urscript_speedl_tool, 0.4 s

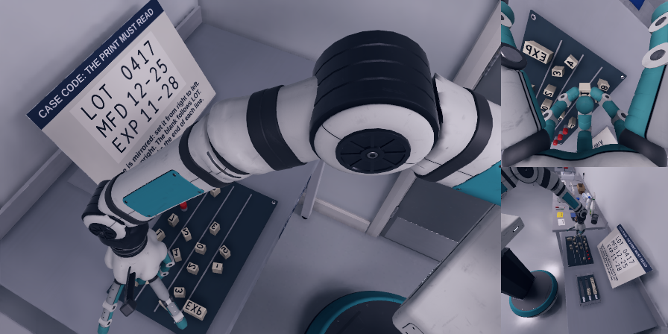R -196 783 255, 1 100 -8, -65 7 75, 89, tips 0 -119 127, 112 -36 129, 10 14 146, 13 -17 94, -15 -5 146. Base. Camera 849, 0 83 55, 100 0 0

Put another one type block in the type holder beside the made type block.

speedl(in_tool([-0.218, 0.079, -0.042, -0.02, 0.02, 0.27]), a=5)
rq_move(137)
set_thumb([0.000, 0.000, 0.000])
set_index([0.000, 0.000, 0.000])
set_middle([0.000, 0.000, 0.000])
set_ring([0.000, 0.000, 0.000])
set_little([0.000, 0.000, 0.000])
set_base([0.000, 0.000, 0.000])
